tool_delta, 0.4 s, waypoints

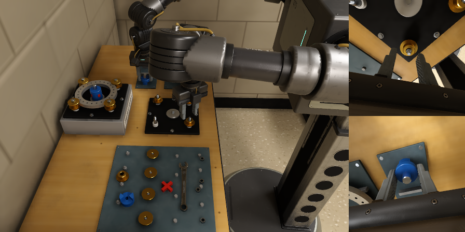R -126 703 1002, 0 100 0, -100 0 7, 39. L 52 658 721, -1 100 0, 87 0 49, 38. Base. Camera 727, 0 68 73, 100 0 0

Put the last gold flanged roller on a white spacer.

R500500500500500500461 L455356494499500524500
